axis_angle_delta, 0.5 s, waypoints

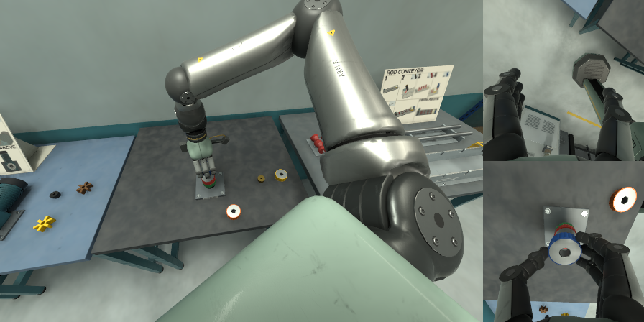R 492 -155 130, 0 0 -100, -94 33 0, 49, tips 0 -32 145, 23 27 146, 0 35 147, -23 27 146. L 344 444 353, 0 0 -100, 0 -100 0, 126, tips 0 76 145, 23 -74 147, 0 -74 147, -23 -74 147. Base. Head -36 50. Camera 116 -44 603, 52 -38 -77, -59 -81 0

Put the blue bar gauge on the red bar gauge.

right position: -0.2 0.1 -2.0; rotation: 0.66 0.52 0.54 0.6; gripper: 3.4; thumb: 0.0 0.8 -0.2; index: 0.0 -0.1 0.0; middle: 0.0 -1.3 -0.2; ring: 0.0 -0.1 -0.1
left position: 0.0 0.0 0.0; rotation: 0.96 -0.22 -0.14 0.2
base: 0.0 0.0 0.0
